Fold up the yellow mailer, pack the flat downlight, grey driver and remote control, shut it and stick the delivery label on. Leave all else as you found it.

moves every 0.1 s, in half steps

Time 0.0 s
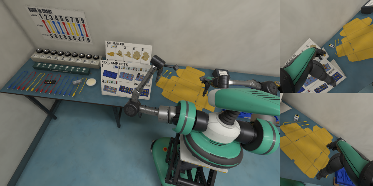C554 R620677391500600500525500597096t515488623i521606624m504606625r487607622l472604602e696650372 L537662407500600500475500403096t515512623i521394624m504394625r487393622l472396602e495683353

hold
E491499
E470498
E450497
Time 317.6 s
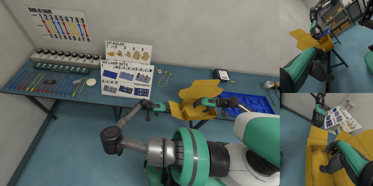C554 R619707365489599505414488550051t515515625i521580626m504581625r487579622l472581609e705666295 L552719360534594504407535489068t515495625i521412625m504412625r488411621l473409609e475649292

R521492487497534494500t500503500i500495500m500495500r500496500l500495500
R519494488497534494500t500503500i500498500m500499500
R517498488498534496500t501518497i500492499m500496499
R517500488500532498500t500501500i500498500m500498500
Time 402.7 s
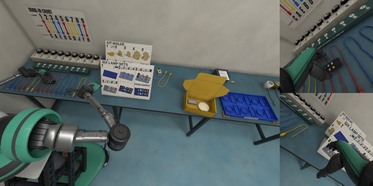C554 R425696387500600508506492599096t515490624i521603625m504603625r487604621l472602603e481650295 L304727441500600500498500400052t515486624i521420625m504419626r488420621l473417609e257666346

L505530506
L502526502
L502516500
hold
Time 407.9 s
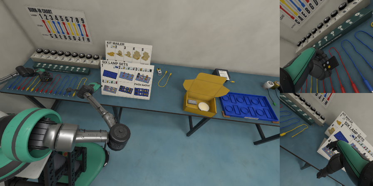C554 R425697387500600508506492599096t515490624i521603625m504603625r487604621l472602603e481650295 L308719435500600500497500400035t513479624i521429625m504429626r488432621l473433610e254664344

L528482443498504500500
L530482443500504500500
L534486444500504500500
L539490448498504500500
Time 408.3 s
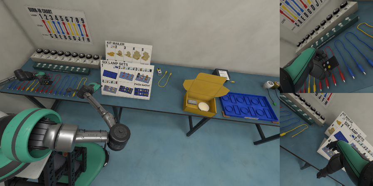C554 R425696387500600508506492599096t515490624i521603625m504603625r487604621l472602603e481650295 L315715423500600501494501400035t514479624i521429625m504429626r488432621l473433610e250664340

L541492449498506500500e496498496
L541492451t502483496i499510498m500507497
L541490451500504500500
L543492449498504500500
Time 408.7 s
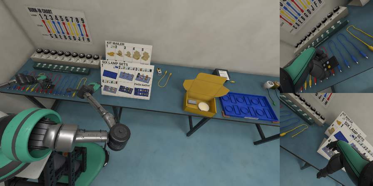C554 R425697387500600508506492599096t515490624i521603625m504603625r487604621l472602603e481650295 L324713412500600500491500400035t514479624i521429625m504429626r488432621l473433610e250664340

L536494458498504500500
L520498476
L507500491500502500500
hold
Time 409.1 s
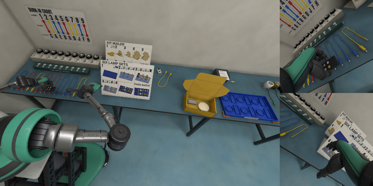C554 R425696387500600508506492599096t515490624i521603625m504603625r487604621l472602603e481650295 L327713408499600500489500401035t514479624i521429625m504429626r488433621l473433610e251666339

hold
Lt502483497
B500499500
B500496500
B500492500
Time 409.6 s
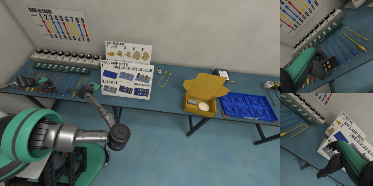C554 R425696387501600508506492599096t515490624i521603625m504603625r487604621l472602603e482650295 L328713408500600500489500401035t515479625i521429625m504429626r488433621l473433610e251666339

L502498500 B500489500
B500485500
B500481500
B500478500
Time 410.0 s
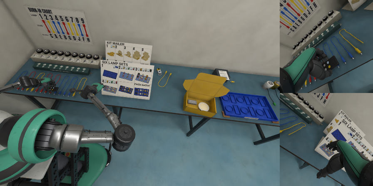C554 R431696386501600508506492599096t515490624i521603625m504603625r487604621l472602603e488650295 L334713407500600500489500401035t515479625i521429625m504429626r488433621l473433610e257665339

B500475500
B500472500
B500469500
B500465500
